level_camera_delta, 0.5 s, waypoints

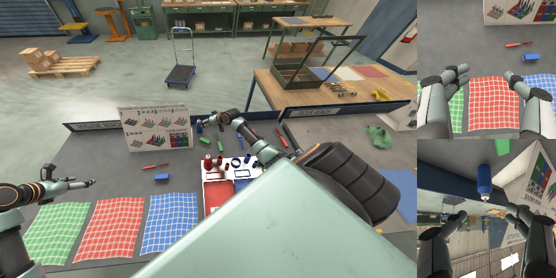R -13 612 627, -52 64 56, -73 0 -68, 69, tips 0 -44 145, 12 42 147, -12 42 147. L -508 544 206, 0 85 53, 100 0 0, 61, tips 0 40 145, 12 -38 146, -12 -39 146. Base. Head -35 52. Camera 793, 0 79 62, 100 0 0

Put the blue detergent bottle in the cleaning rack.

R472580535500501500501t500499500i500501500m500501500 L500500500500500500501t500500500i500500500m500500500 B500500500
